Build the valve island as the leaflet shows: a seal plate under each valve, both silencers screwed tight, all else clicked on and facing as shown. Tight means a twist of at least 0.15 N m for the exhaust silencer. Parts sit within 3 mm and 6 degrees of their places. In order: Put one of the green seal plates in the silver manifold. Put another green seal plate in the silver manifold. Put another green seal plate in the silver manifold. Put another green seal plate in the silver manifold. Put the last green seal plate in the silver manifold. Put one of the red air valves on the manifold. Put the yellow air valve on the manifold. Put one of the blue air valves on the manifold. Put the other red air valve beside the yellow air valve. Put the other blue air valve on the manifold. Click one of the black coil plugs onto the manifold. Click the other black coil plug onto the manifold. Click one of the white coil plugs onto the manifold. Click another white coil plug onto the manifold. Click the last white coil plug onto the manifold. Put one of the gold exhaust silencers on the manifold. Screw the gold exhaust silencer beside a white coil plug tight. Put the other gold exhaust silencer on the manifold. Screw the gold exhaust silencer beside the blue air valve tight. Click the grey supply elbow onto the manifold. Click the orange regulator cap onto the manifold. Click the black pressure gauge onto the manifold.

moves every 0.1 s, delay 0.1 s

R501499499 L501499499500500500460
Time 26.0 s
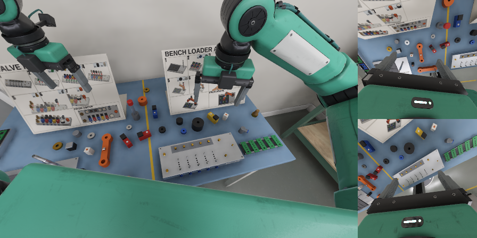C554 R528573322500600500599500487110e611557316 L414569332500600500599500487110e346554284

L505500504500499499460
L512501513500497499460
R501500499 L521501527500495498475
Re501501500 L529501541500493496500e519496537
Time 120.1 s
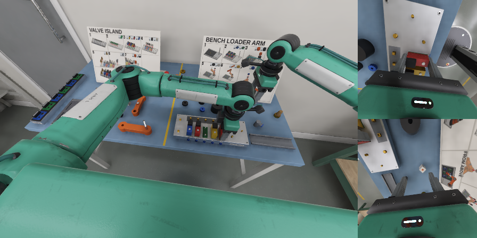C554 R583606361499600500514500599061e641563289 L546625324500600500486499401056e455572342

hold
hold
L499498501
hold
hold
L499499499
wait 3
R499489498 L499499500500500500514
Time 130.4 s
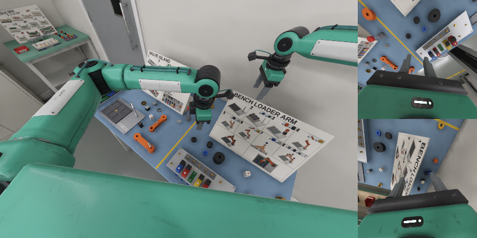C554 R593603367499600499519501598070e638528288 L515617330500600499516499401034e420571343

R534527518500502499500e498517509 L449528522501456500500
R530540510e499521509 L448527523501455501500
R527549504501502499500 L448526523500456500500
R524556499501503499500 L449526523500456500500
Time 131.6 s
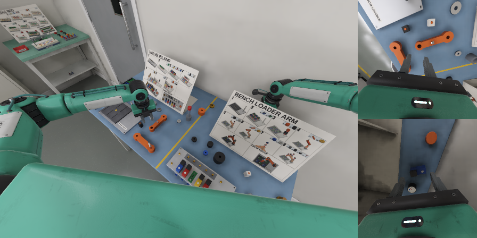C554 R621660373500600500528500596070e637557295 L451652360500600499585501553034e370583313

R500509498 L466520514500471500500
R501503499 L480519509501483500500
L491520505501492500500
L498516501
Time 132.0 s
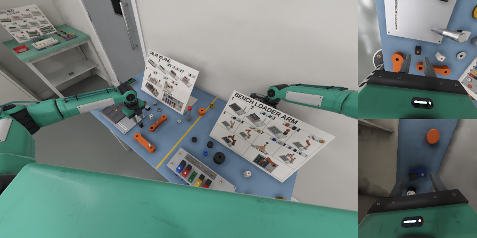C554 R621664373500600500528500596070e636559295 L438661366500600500560500580034e368586309

L500509500
hold
L500500498
hold
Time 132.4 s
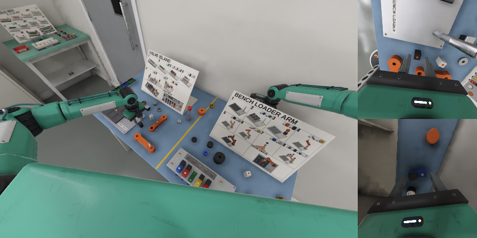C554 R621664373500600500528500596070e636559295 L438665367500600500559500581034e368587309

hold
hold
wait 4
R502507498
R503515498500499500500
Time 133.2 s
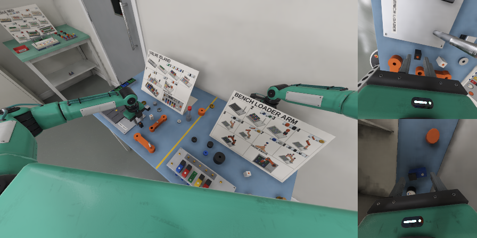C554 R622665373500600500528500596070e636560295 L438665367500600500559500581034e368587309

R502520498
R501519499
R500515498
R499508499
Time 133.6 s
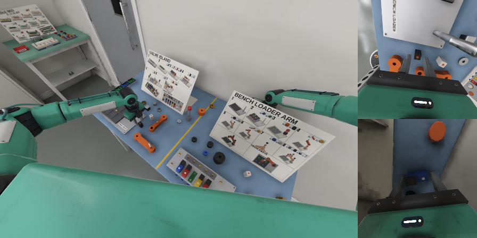C554 R622674373500600500528500596070e634565296 L438665366500600500559500581034e368587309

R499503499
hold
hold
R500498499500500500475
R500499499
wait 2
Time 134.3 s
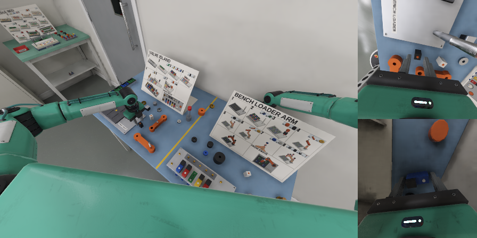C554 R622675373500600500527500596070e634566297 L438665367500600500559500581034e368587309

hold
hold
hold
hold
R499488498
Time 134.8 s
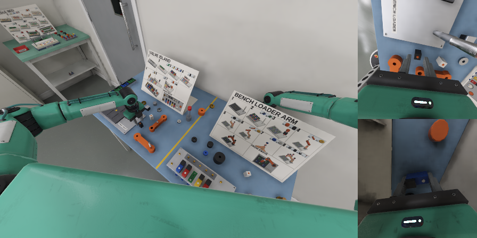C554 R622675373500600500527500596056e634566297 L438665366500600500559500581034e368587309

R498475498
R496459497500499500500e507475495
R495447495500498500500e509468493
R492438496499497500500e508466491
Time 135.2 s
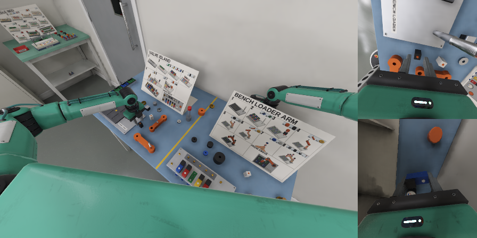C554 R621659372500600500526500597056e638556293 L438665366500600500559500581034e368587309

R491436495499496499500e507468490
R489435495499495499500e505469491
R489437494498495500500e504474491
R487437494498494500500e502475492
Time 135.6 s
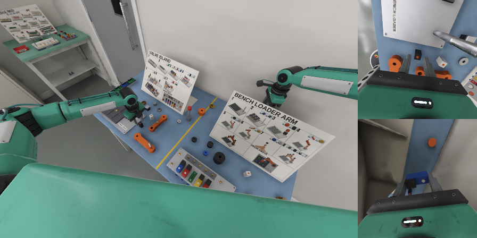C554 R617633370501600499520501598056e642542288 L438666367500600500559500581034e368587309

R485438492498493500500e500474493
R480441488498489500500e499474493
R474445483498484500500e499477493
R467457476498478500500e500482492
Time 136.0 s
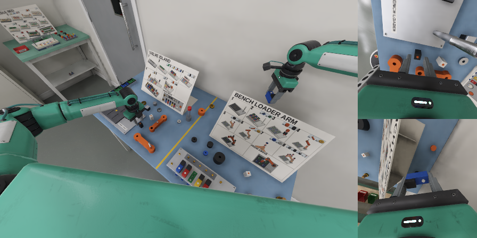C554 R608608366502600497503503600056e643531283 L438665367500600500559500581034e368587309

R461470469498473501500e500488494
R457488464498469501500e501495496
R455501461498467502500e501498498
R455513459498465502500
